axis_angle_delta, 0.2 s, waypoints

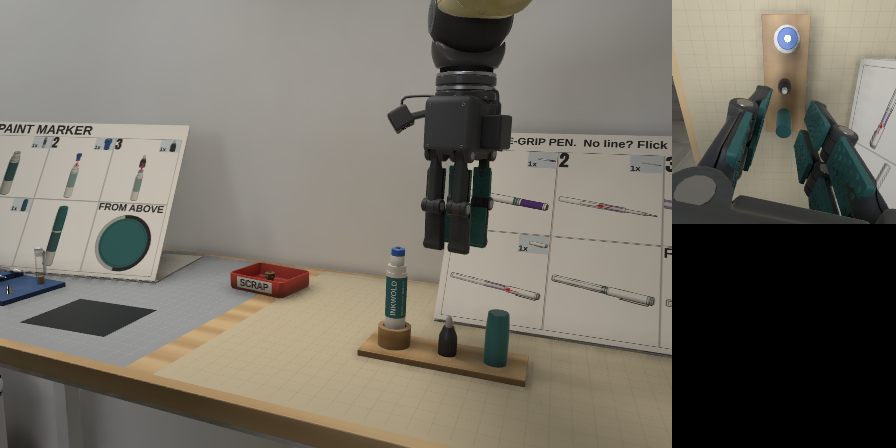R 734 -59 155, 0 0 -100, 97 26 0, 34. Camera 272 -453 269, 59 79 -18, 81 -59 2

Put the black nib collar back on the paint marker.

position: 0.0 0.1 -0.7; rotation: 0.00 0.00 1.00 8.0
